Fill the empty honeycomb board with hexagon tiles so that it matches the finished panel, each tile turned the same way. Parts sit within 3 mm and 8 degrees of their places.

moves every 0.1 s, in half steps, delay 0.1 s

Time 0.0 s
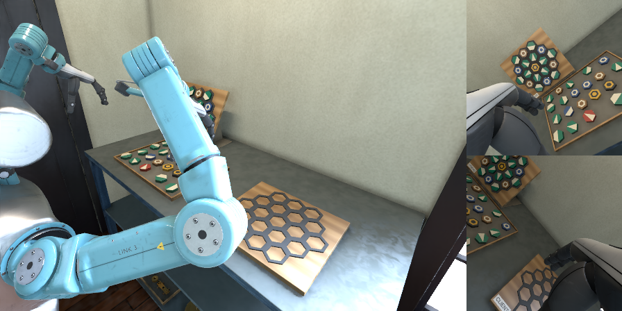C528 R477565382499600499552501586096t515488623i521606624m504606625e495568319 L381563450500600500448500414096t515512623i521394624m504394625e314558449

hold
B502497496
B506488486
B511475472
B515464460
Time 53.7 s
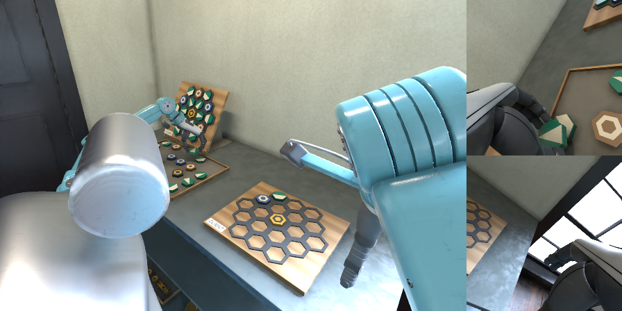C528 R548565306499600499582501557096t515488623i521606624m504606625e539569242 L462622492500600501403500475039t515480624i521426625m504425625e386597445

L581492419498498498500
L579492417
L577494417498498500500t500488498
L579494417
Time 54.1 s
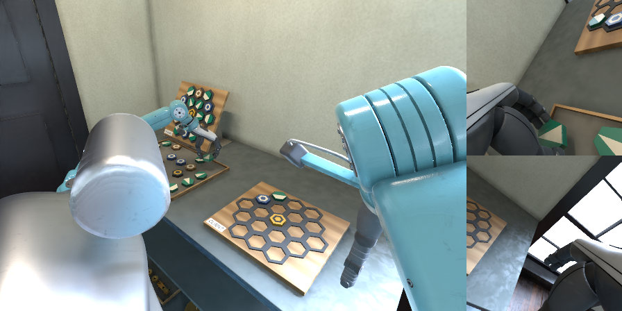C528 R548565306499600500582501557096t515488623i521606624m504606625e539569242 L479621475500600500403500474039t515480624i521426625m504425625e391597447

L579494417500498498500e554492508
L579496419500498498500
L577498419
L577502419500498500500
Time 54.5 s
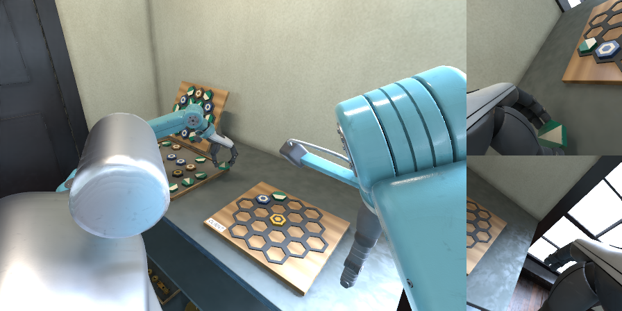C528 R548565306499600500582501557096t515488623i521606624m504606625e539568242 L496620457500600500404500472039t515480624i521426625m504425625e403596449

L579500419
L581498417500498500500e584488491
L581500419
L579500419500498498500
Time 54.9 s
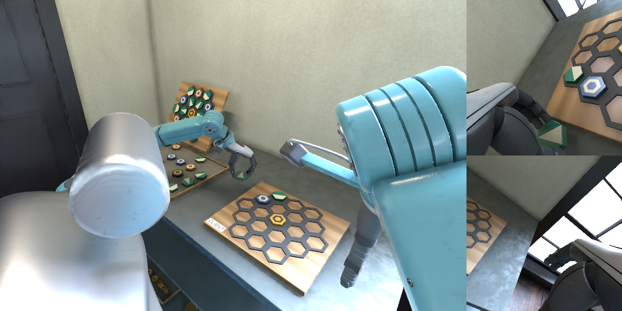C528 R548565306499600499582501557096t515488623i521606624m504606625e539568242 L511620441500600500404500471039t514480624i521426625m504425625e420595448

L577502419
L573502423500498500500e582486469
L565502429
L557504438
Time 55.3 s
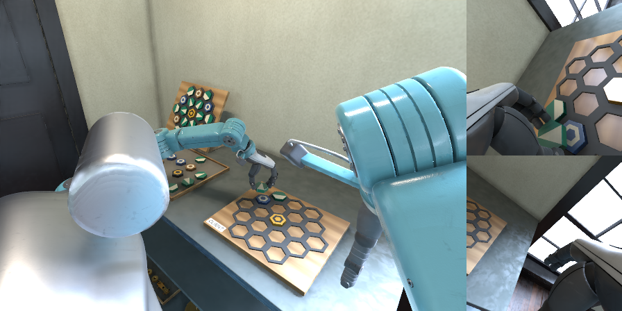C528 R548565306499600499582501557096t515488623i521606624m504606625e539568242 L529620422500600500405500470039t514480624i521426625m504425625e439593443

L548508448500498498500
L538510460
L528512470
L518516480
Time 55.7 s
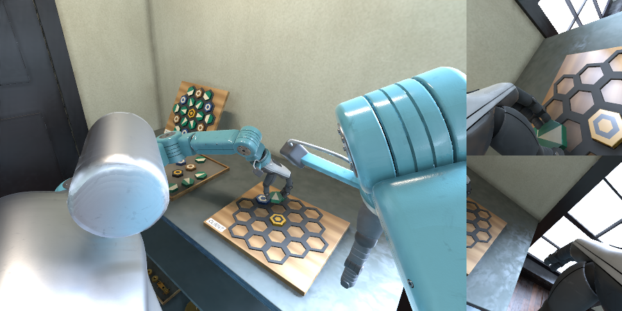C528 R548565306499600499582501557096t515488623i521606624m504606625e539568242 L539622412500600500405500468039t514480624i521426625m504425625e451592436

L508518488
L502520494
L500520498
L500516502
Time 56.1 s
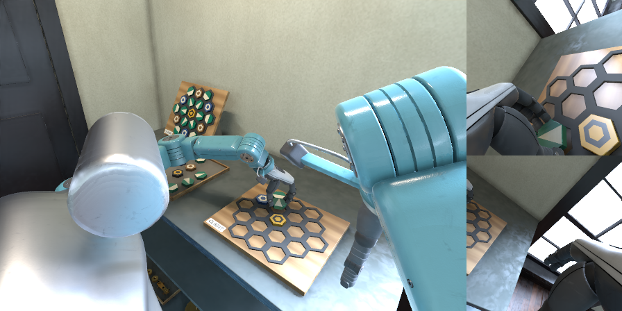C528 R548565306499600500582501557096t515488623i521606624m504606625e538568242 L541626410500600500405500469039t514480624i521426625m504425625e453594434

L500510500
hold
L500502500
hold
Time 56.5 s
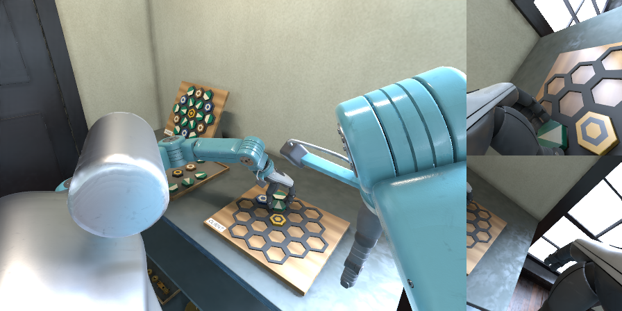C528 R548565306499600500582501557096t515488623i521606624m504606625e538568242 L541628410500600500405501469039t514480624i521426625m504425625e453595435

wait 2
L502500502500498502500
L504502502500496502500
L502504502
L500506502
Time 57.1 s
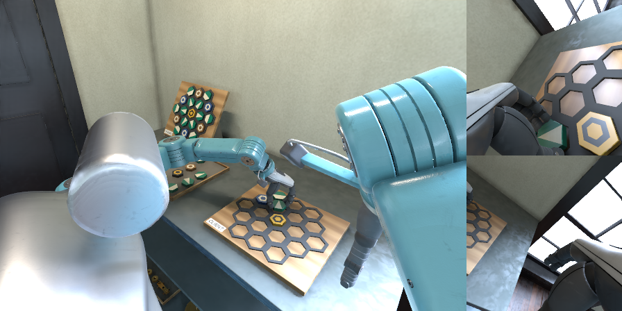C528 R548565306499600500582501557096t515488623i521606624m504606625e538568242 L541628410500600500405500467039t514480624i521426625m504425625e454595434

L500506500
L502506500
L502504500
L500504502e498494502
